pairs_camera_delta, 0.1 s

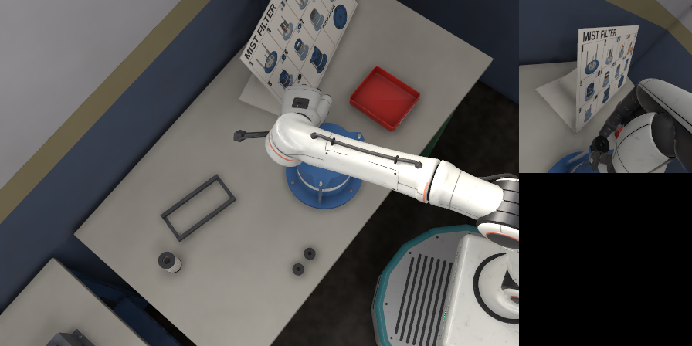R 90 -115 1356, 11 30 95, 17 -94 28, 12, tips 22 43 176, 22 89 178, 10 64 89, -15 60 80, -31 59 72. Camera 2308, -9 -31 -95

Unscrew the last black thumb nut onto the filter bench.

position x=+0 y=+0 z=-1 rotation rx=-0.9 ry=-3.1 rz=-7.9 grip=-12 thumb thumb_x=+0 thumb_y=+9 thumb_z=-2 index index_x=+1 index_y=-10 index_z=-3 middle middle_x=+0 middle_y=+0 middle_z=+0 ring ring_x=+0 ring_y=+0 ring_z=+0 little little_x=+1 little_y=+0 little_z=+0
